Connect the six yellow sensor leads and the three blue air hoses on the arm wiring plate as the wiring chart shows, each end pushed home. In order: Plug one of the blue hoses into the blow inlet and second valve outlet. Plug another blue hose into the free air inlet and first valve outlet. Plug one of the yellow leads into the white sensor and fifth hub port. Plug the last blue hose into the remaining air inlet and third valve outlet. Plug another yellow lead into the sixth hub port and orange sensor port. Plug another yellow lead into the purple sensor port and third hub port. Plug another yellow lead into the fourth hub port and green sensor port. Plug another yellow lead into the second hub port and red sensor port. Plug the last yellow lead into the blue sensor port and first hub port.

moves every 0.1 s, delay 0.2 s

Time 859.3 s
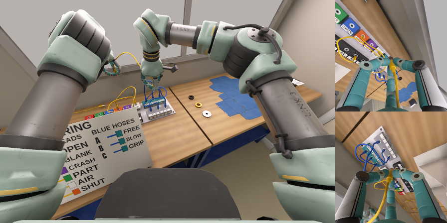C546 R484576364494598519438511423007t500487643i509506642m491505642e550524320 L427576400509594532468472591007t500513644i509495644m490494644e454519318 E500546

Lt500474482i472520474
hold
hold
R502503498 L502504498
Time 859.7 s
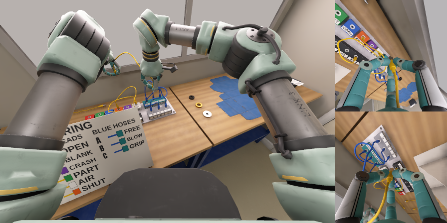C546 R485576363494598519438511423007t500487643i509506642m491505642e551524319 L428576400510594532468472591007t500513644i509495644m491494644e455519317 E500546

R501509498 L501512498
R500519499 L501525498
R500529499 L501536498
R501537499 L501547498
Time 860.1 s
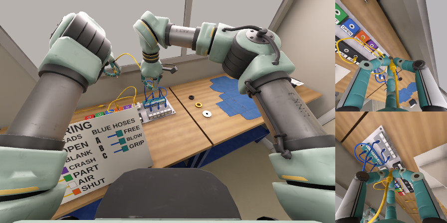C546 R485579364494598519438511423007t500487643i509506642m491505642e551525320 L428579400510594532468472591007t500513644i509495644m491494644e456520318 E500546

R501543499 L501553499
R502546499 L501557498
R501547498 L501558498
R501545498 L502556495499500500500
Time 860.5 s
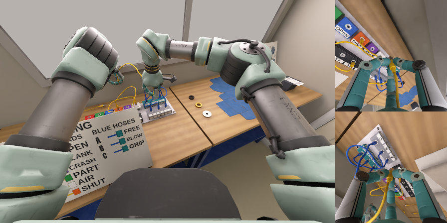C546 R484591364494598518438511423007t500487643i509506642m491505642e552533322 L428595400510594532468472591007t500513644i509495644m491494644e457527320 E500546

R501542498 L504552492497500499500
R501538498 L506544486494500498500t500474483i469518472m531518473
R501533498 L508537481491500497500
R501528498 L510529477489500496500
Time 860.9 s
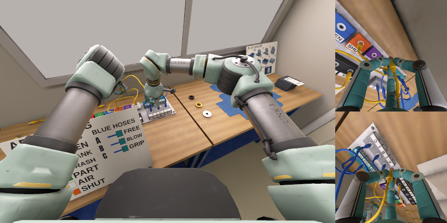C546 R485605364494598518438511423007t500487643i509506642m491505642e552542323 L429612399511595530468475591007t500513644i509495644m491494644e458536322 E500546

R501522499 L510524476488500495500
R501517498 L509517479490500495500
R500511499 L507512483492500496500
R500506498 L504506489
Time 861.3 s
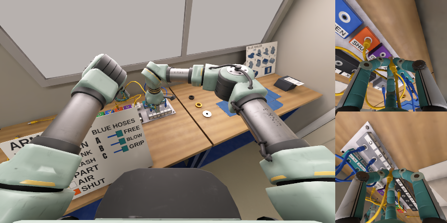C546 R485613364494598518438511423007t500487643i509506642m491505642e552547324 L431621392515597518467487594007t500513644i509495644m491494644e457541323 E500546

hold
R501500498
hold
hold
